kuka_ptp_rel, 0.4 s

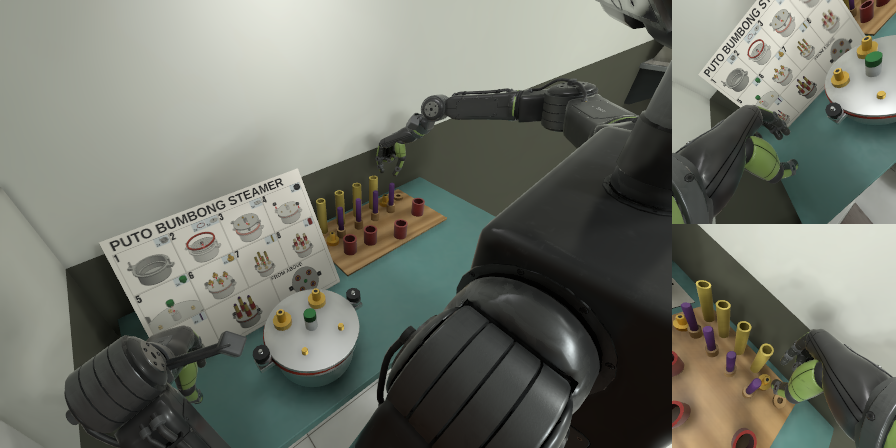R joints 83 56 -93 71 102 -43 -3, 605 -339 953, -5 19 -98, 97 26 0, 15, tips 15 26 124, 15 68 126, 6 43 75, -10 40 66, -21 39 60. L joints 8 25 33 126 49 -111 -22, 369 368 973, 0 0 -100, -93 36 0, 41, tips 15 -19 124, 23 -75 125, 6 -75 125, -10 -40 66, -22 -39 60. Torso joints 462. Base. Camera 11 356 1470, 61 -49 -62, -66 -75 -6

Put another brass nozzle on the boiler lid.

R: PTP_REL {A1 -1.56, A2 -1.41, A3 -2.85, A4 -2.16, A5 2.59, A6 3.87, A7 -2.49}
R: GRIP(14.7)
L: PTP_REL {A1 0.42, A2 0.23, A3 -0.04, A4 0.09, A5 0.20, A6 -0.45, A7 0.36}
L: GRIP(40.8)
SET_torso({t1 -2.8})
